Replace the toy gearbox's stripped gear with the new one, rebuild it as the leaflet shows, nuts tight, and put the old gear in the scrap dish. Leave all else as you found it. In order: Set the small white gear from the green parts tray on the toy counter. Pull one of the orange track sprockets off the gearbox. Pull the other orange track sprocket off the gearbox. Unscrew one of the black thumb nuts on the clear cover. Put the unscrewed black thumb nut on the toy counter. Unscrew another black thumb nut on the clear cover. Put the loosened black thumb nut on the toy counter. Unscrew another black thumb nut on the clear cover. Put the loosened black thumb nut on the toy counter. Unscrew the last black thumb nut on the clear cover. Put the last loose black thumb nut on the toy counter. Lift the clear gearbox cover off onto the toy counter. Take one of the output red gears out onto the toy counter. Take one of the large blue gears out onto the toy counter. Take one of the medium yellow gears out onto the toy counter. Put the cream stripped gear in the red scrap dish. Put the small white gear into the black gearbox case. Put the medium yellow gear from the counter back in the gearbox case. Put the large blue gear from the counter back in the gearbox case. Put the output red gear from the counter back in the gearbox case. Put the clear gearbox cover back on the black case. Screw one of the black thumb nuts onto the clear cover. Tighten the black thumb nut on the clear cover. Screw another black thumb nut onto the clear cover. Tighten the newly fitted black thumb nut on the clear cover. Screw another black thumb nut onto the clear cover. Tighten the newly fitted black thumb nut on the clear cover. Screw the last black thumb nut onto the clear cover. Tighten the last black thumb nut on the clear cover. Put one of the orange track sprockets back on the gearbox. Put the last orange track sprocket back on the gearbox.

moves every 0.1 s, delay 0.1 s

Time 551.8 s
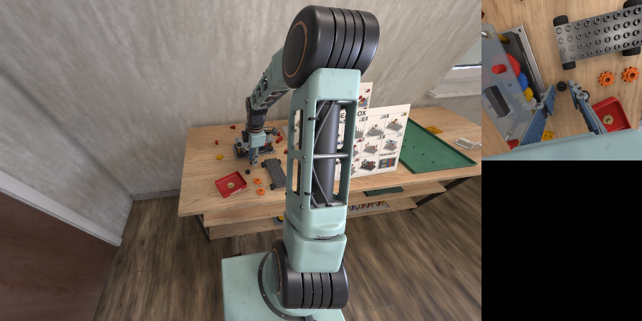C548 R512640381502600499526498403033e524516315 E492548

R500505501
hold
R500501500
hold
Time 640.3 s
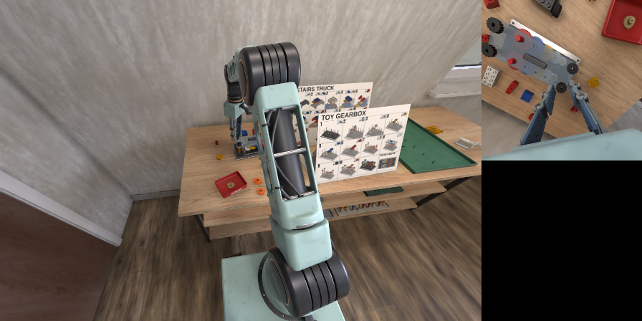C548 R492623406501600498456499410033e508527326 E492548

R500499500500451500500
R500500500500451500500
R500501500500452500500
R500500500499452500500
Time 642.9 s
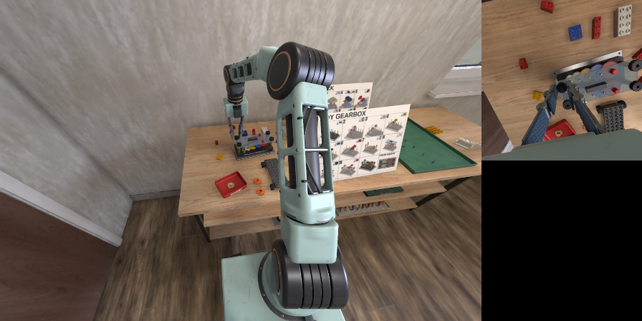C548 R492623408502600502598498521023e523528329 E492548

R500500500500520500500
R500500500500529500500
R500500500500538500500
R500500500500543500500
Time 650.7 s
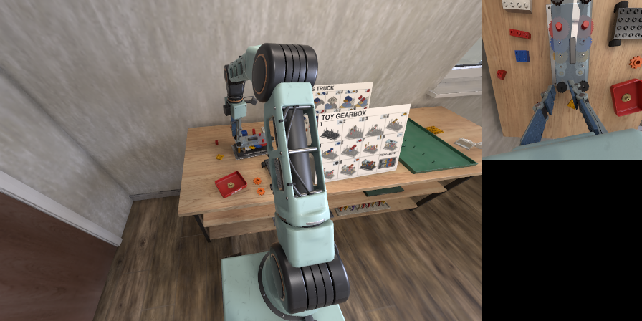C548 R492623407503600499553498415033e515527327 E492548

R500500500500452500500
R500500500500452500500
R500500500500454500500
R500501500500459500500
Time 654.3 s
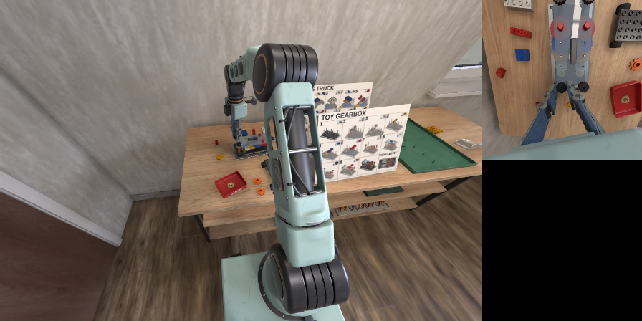C548 R492624407502600499540498408023e514527327 E492548

R499499500500549500500
R499499499500549500500
R499499499500548500500
R499499499500549500500
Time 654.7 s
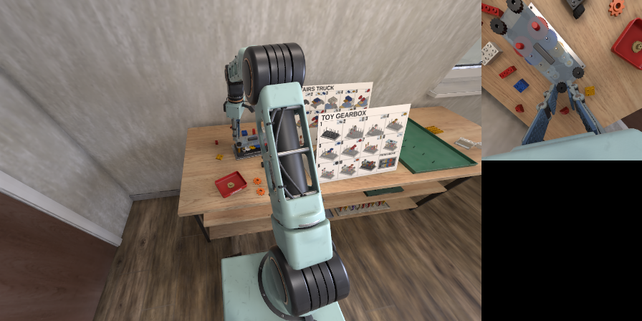C548 R492624406501600498467498406023e509527326 E492548

R499499499500548500500
R499499499500548500500
R499499500500549500500
R499499500500549500500
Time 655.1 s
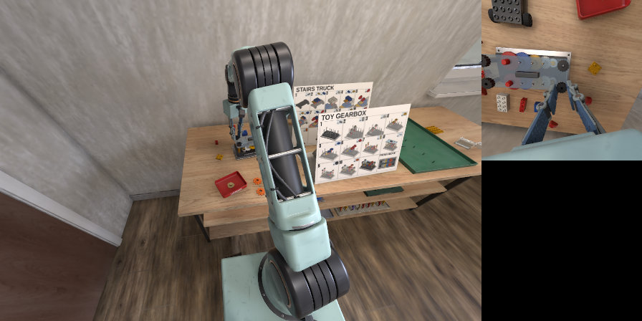C548 R491624406499600498412498453023e504527325 E492548

R499499500500548500500
R499499500500549500500
R499499500500548500500e485504498
R499499500500548500500
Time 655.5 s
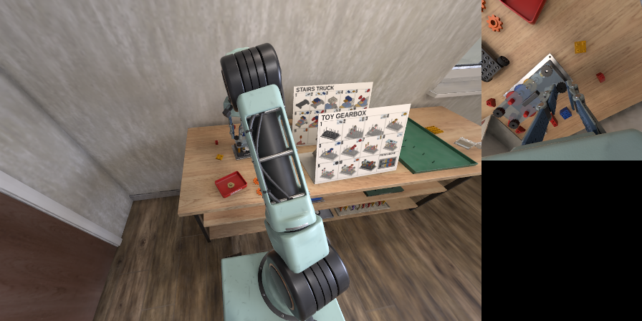C548 R491624406498600499404498527023e500528324 E492548

R499499500500549500500
R498499500500549500500
R498499500499548500500
R498500500499549500500
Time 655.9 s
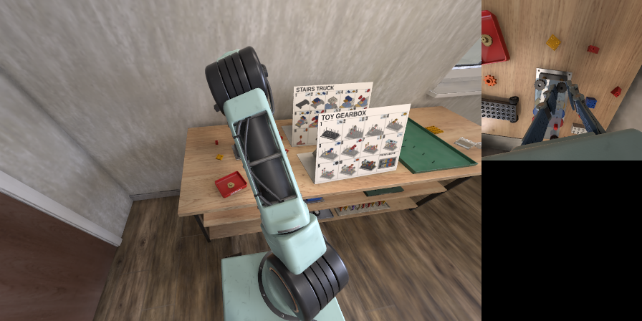C548 R490624407497600501447498585023e494530323 E492548

R498500500500550500500
R498500500500549500500
R498500500500549500500
R498500499500549500500
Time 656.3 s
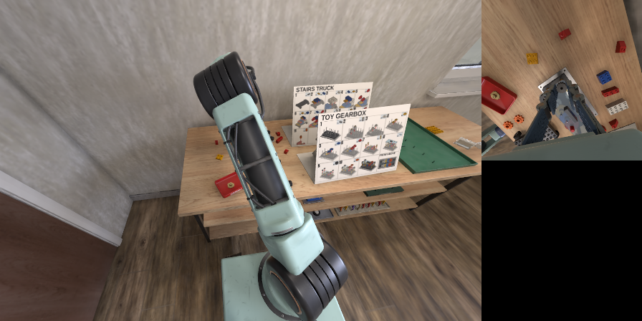C548 R491624408499600502519498598023e489532322 E492548

R498499500500548500500
R499499500500546500500e487508499
R499499500500541500500
R499499500500533500500
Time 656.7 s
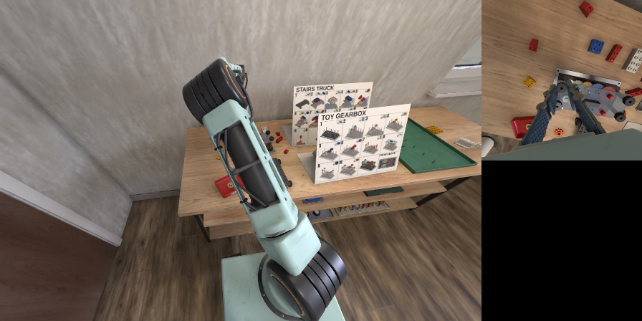C548 R491624408501600502580498560023e484535322 E492548

R499499500500523500500
R499499500500514500500
R499499500500507500500
hold
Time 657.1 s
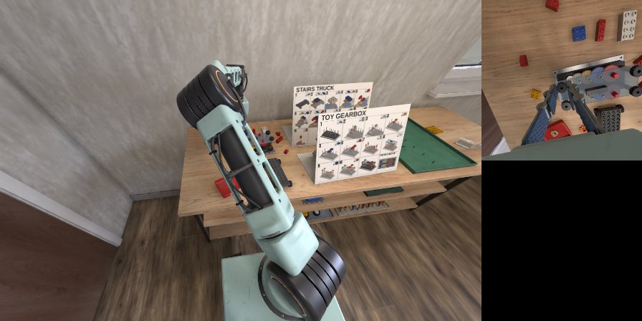C548 R492624408501600502596498527023e482536321 E492548

hold
hold
hold
R499499500500499500515
R499499500500499500509
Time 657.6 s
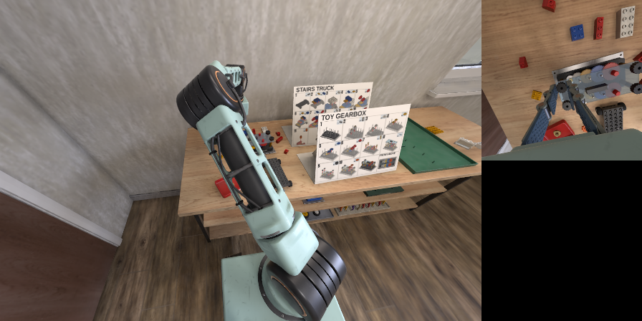C548 R492624408501600502597498524024e482537322 E492548

hold
hold
hold
hold
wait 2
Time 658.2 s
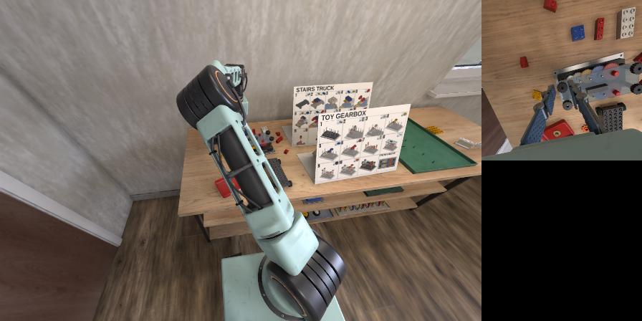C548 R492624408501600502597498525033e482536322 E492548

R501501500
hold
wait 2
R500500500500496500500
R500500500500490500500
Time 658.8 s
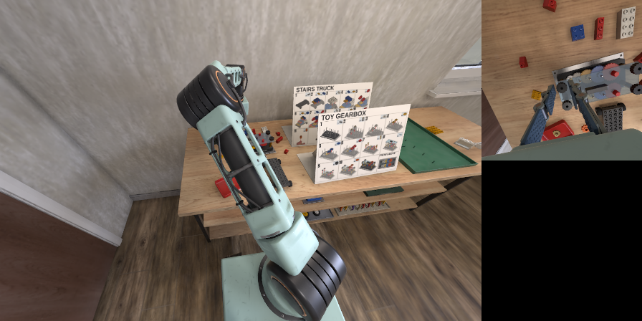C548 R492624408501600502597498525033e482537322 E492548

R500499500500481500500
R500499501500473500500
R500500501500464500500
R501500500500457500500
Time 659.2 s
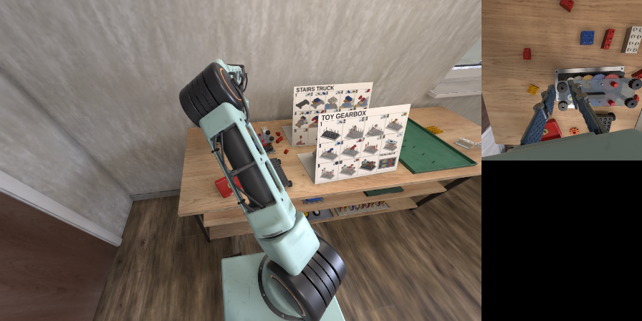C548 R491624408501600502586498550033e484535322 E492548

R500500499500454500500
R500499500500454500500
R500500500500453500500e508496501
R500500500500452501500
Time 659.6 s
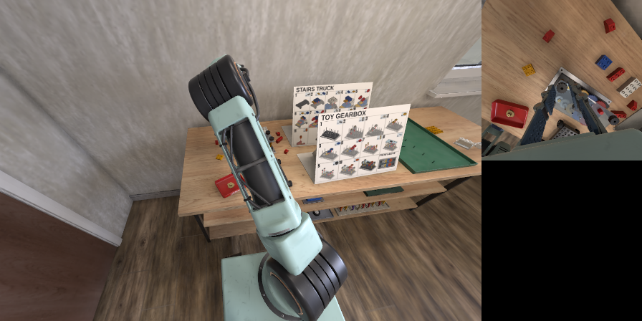C548 R491624408500600502536498593033e488532322 E492548

R499500500500453501500
R501499501500452500500
R500500500500452500500
R500500499500453500500
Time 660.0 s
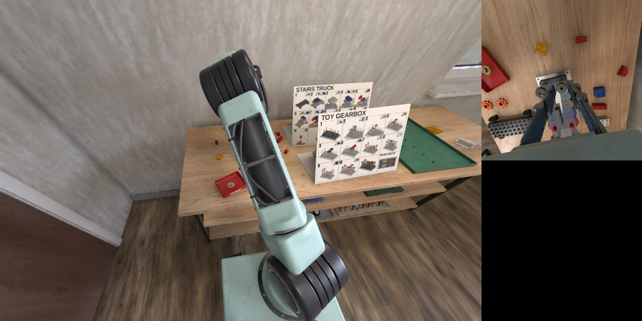C548 R490624407498600501463498593033e493530323 E492548

R500500499500453500500
R500500500500453500500
R501500501500453500500
R501500500500452500500
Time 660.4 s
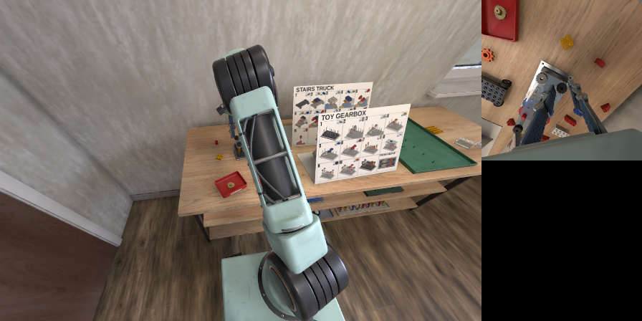C548 R490624406498600499411498546033e498529324 E492548

R500500500500453500500
R500500500500453500500
R500500500500454500500e507498501
R500500500500452500500
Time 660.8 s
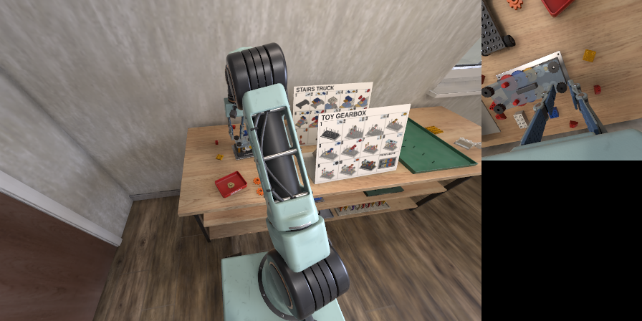C548 R491624406499600498403498475033e503528325 E492548

R500500500500452500500
R500499500500454500500
R500499500500453500500
R500500500500452500500
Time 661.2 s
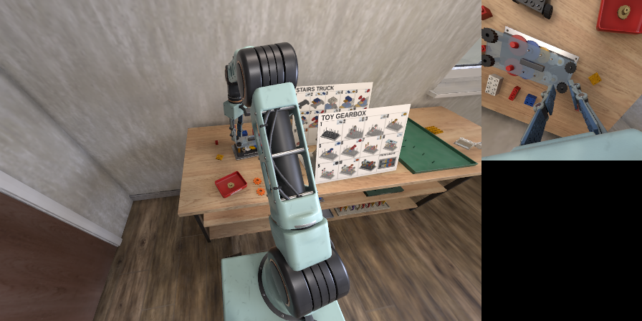C548 R492624406500600498444498417033e507527326 E492548

R500500500500453500500
R500500500500453500500
R500500500500455500500
R500500500500455500500
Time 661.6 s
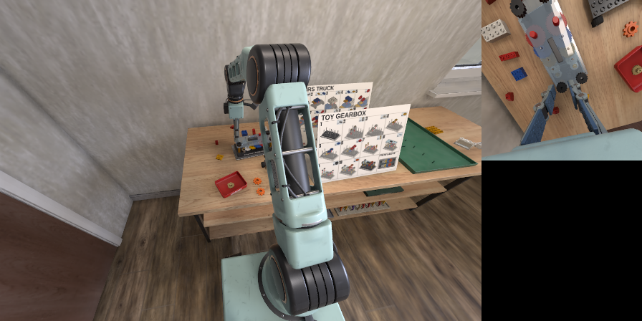C548 R493624407502600499514498401033e512527327 E492548

R500500500500461500500
R500500500500469500500
R500500500500478500500
R500500500500486500500
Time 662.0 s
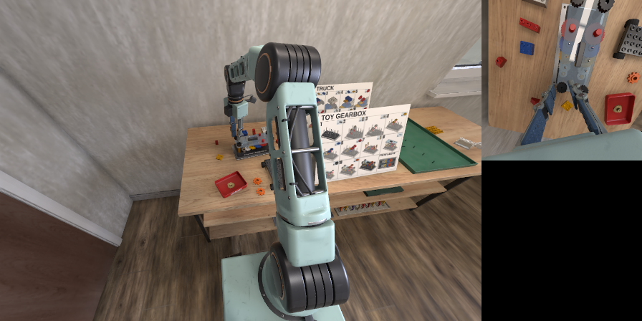C548 R493624407503600500567498426033e516527328 E492548

hold
R500500500500498500500
hold
hold
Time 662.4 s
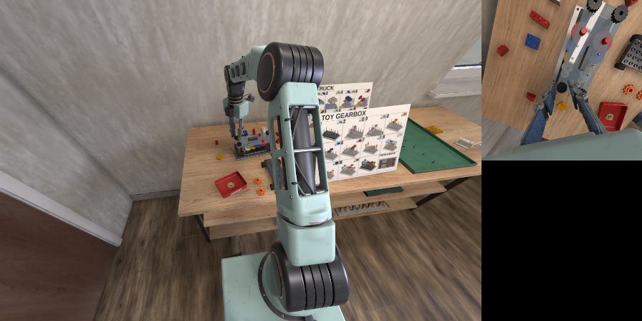C548 R493624408503600500576498435033e517527328 E492548

R500500500500501500477
hold
hold
hold
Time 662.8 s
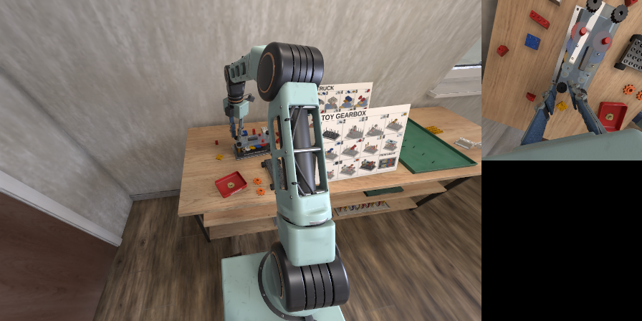C548 R493624408503600500576498435024e517527328 E492548

hold
hold
hold
hold
R500500500500504500500
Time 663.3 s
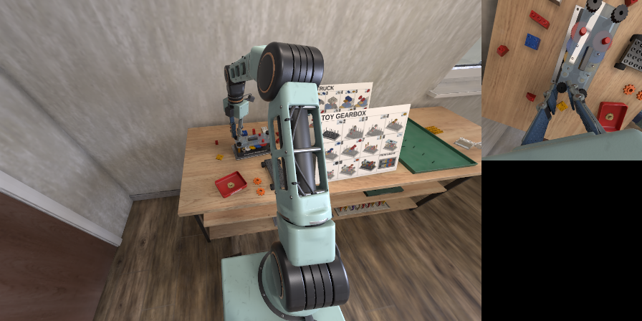C548 R493624408503600500576498435023e517527328 E492548

R500500500500510500500
R500500499500519500500
R500500499500527500500
R500500499500535500500
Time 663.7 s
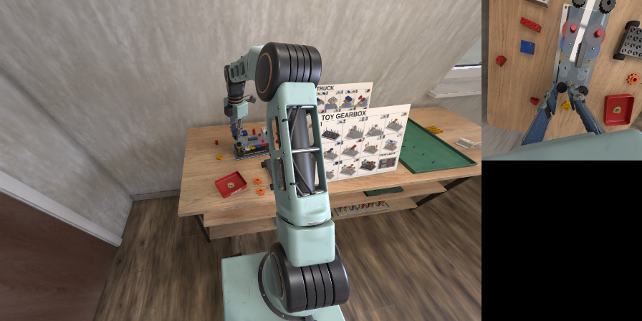C548 R493624407503600500560498420023e516527327 E492548

R500500500500541500500e487500497
R500500500500544500500
R499500500500547500500
R500500500500548500500
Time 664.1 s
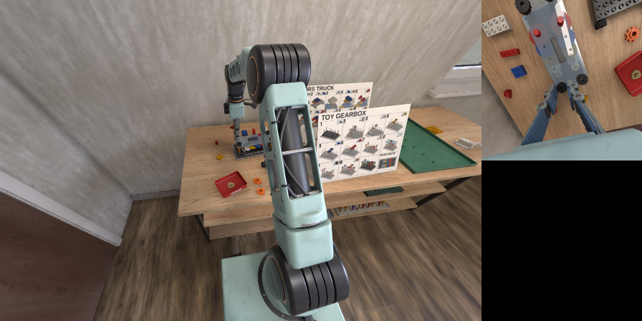C548 R493623407502600498502498400023e512527326 E492548

R500500500500547500500
R500500500500547500500
R500500500500547500500
R500500500500546500500
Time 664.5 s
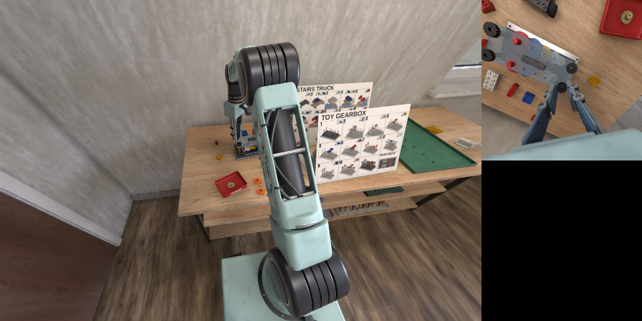C548 R492624406500600498436498423024e507527326 E492548

R500500500500544500500
R500500500500539500500
R500500500500531500500
R500500500500522500500
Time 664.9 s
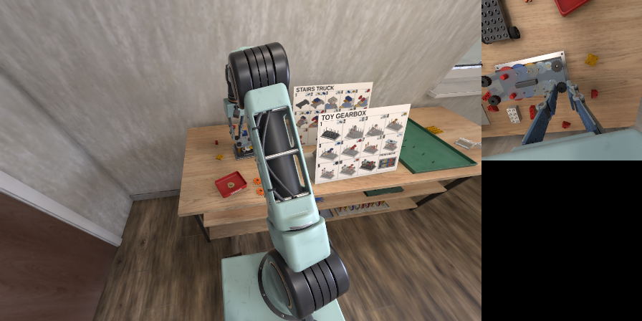C548 R491624406498600498403498474023e503527325 E492548

R500500500500515500500
hold
hold
R500500500500501500500
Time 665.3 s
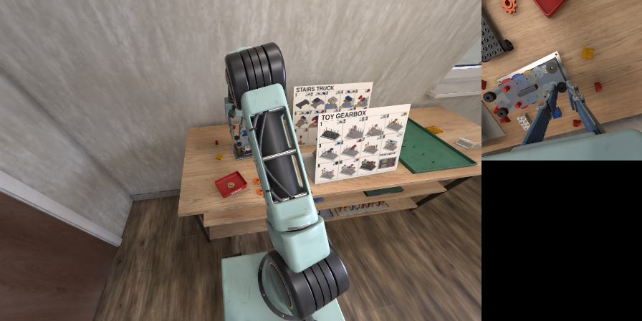C548 R491624406498600498400498491023e502528324 E492548

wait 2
R500500500500503500500
R500500500500506500500
R500500500500509500500
R500500500500511500500
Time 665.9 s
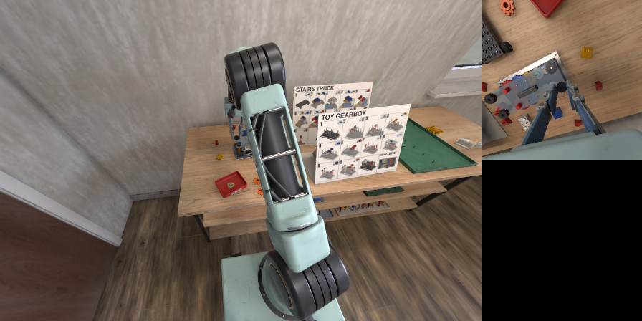C548 R491624406498600498400498495023e502528324 E492548

R500500500500512500500
R499500500500512500500
R499500500500510500500
R500500500500507500500
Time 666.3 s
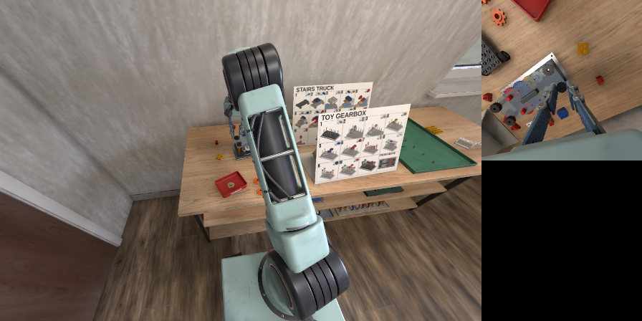C548 R491624406498600499401498512023e501528324 E492548

R500500499500505500500
hold
hold
hold
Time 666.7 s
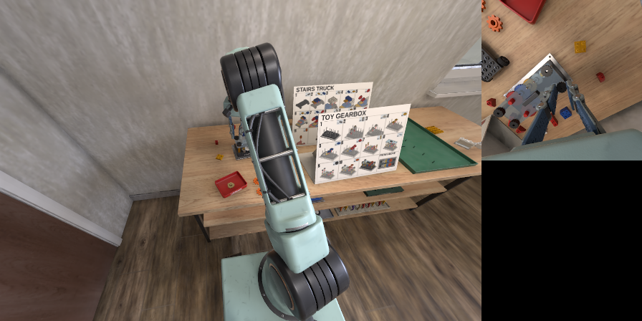C548 R491624406498600499402498518023e500528324 E492548

hold
R500500500499500500515
R500500500499500500508
hold
R500499500
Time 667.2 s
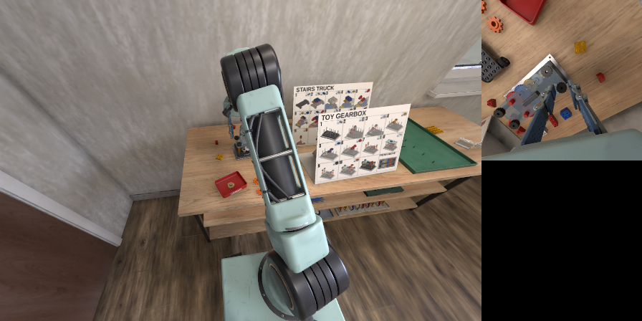C548 R491624406498600498402498518031e500528324 E492548

hold
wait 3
R500498500500502500500
R500495500500503500500
R500490500500506500500
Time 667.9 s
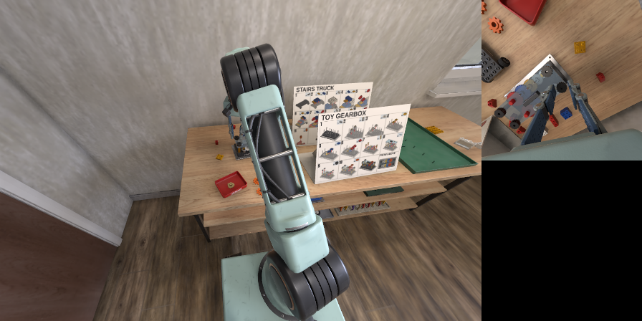C548 R491623406498600498402498519031e500528324 E492548

R500487499500509500500
R500490498500512500500
R501495496500514500500
R504499489500515500500e495492490
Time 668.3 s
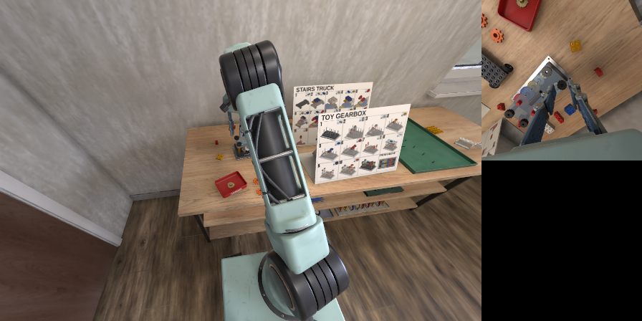C548 R491619406498600499405498532031e500527323 E492548

R509499482500517500500
R512499474500517500500
R515500469500517500500
R516500466500517500500
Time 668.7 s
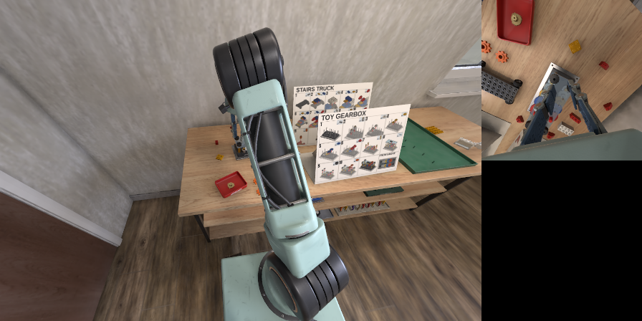C548 R494618398497600500416498555031e499521316 E492548

R517501465499517500500
R516501468499517499500
R514502471499517499500
R513504473499517500500
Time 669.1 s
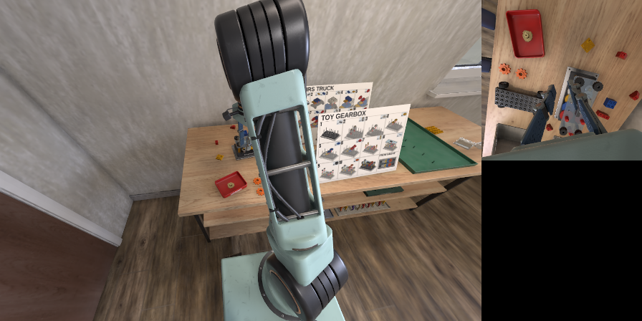C548 R501619384497600501434498575031e502513305 E492548

R514506473500517500500
R513507473500517500500
R512510472499517500500
R514515470499515499500
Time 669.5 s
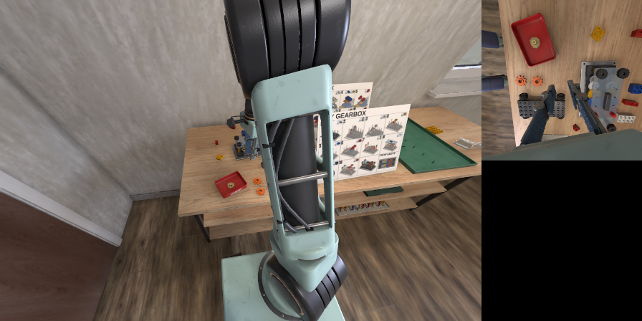C548 R507621372497600502456497590031e505508296 E492548

R515519468499513499500
R512521471500508500500
R509523476500503500500
R506522484
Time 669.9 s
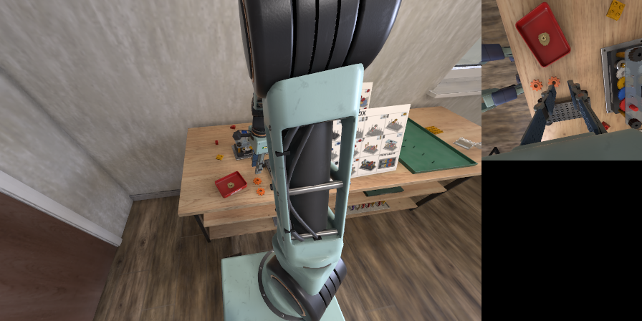C548 R512629359498600502474498596031e508505291 E492548

R503520491
R501515496
R500509500
R500506501
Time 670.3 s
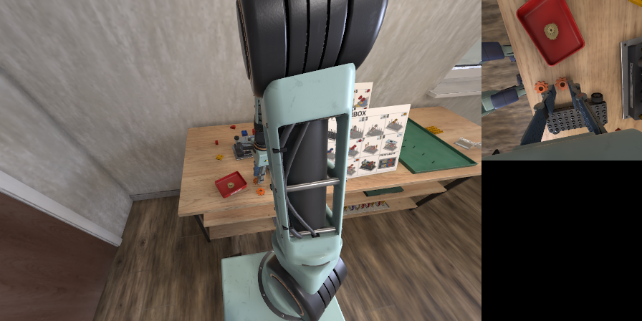C548 R514638354498600502474498597031e507506293 E492548

R499504501
R499504500
R499505500
R500505500
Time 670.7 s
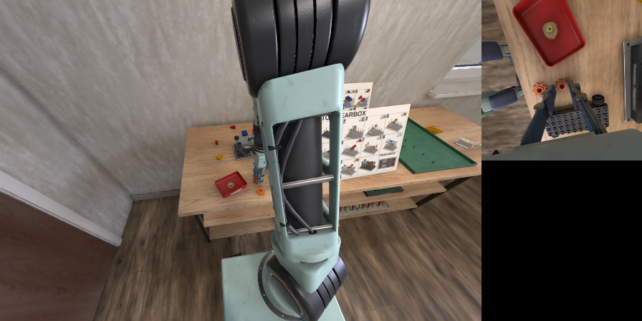C548 R514640355498600502474498597031e506507295 E492548

R500503500
hold
hold
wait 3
R500501500500501500490
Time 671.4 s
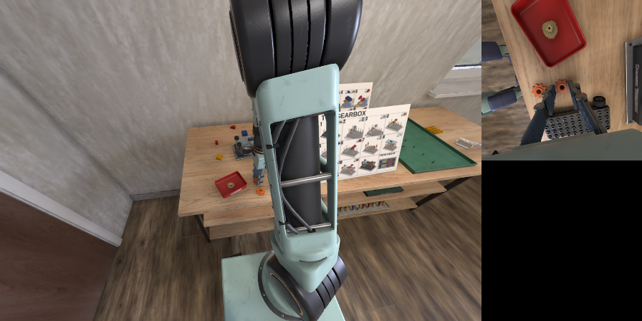C548 R514641355498600502474498597031e506508296 E492548

R500501500500501500490
R500501500500500500490
R501501500500500500488
hold
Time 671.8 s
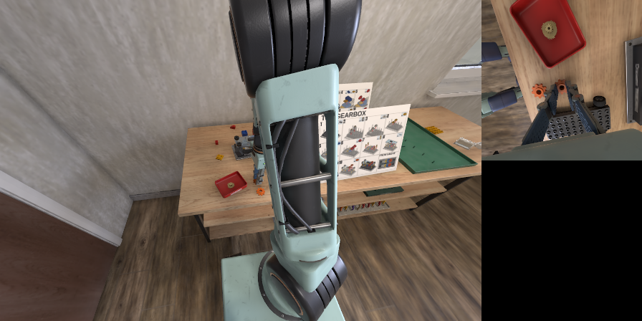C548 R514641355498600502475498597021e506508296 E492548

hold
R500501500
hold
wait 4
R500497500
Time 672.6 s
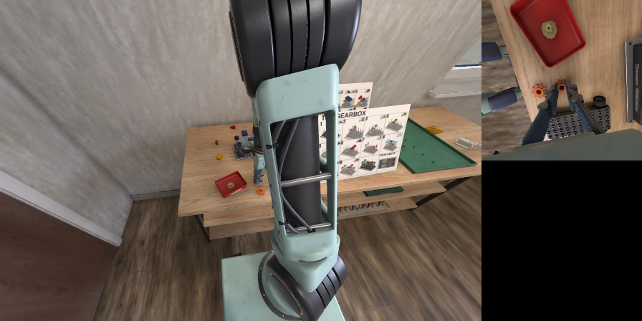C548 R514641355498600502475498597020e506508296 E492548

R500493499
R500486499
R499480501
R501474507
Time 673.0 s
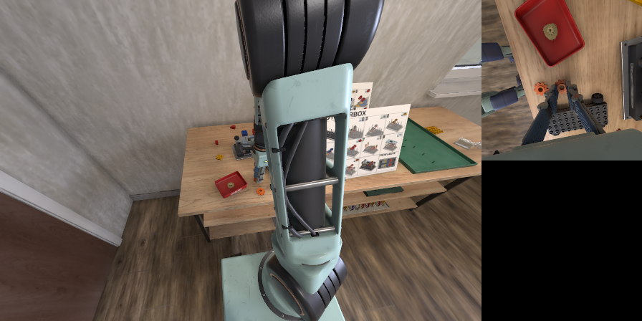C548 R514637354498600502475498597020e507506293 E492548

R503470514
R504471523
R504476530499500500500
R505482535e489510519
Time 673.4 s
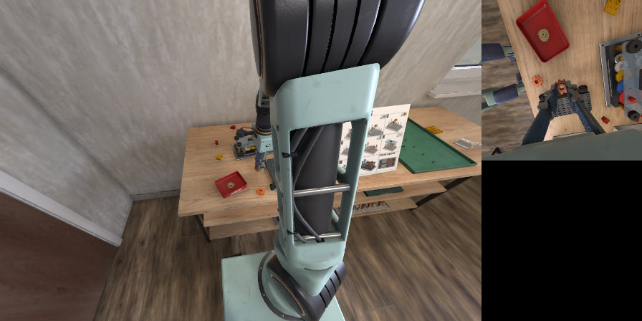C548 R515624362498600502475498597020e510504290 E492548

R506486538
R505489539
R506491538
R504492539
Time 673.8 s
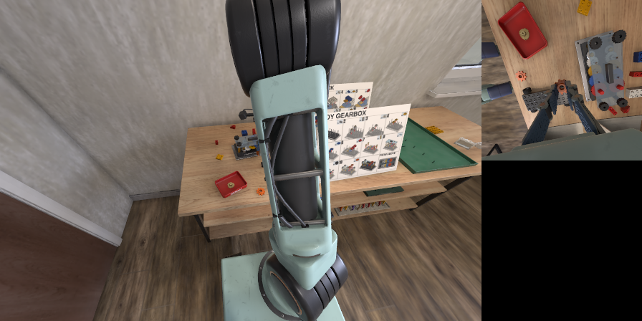C548 R518618379498600500475499597020e505509300 E492548

R503493540
R503495542
R503496541
R503497540
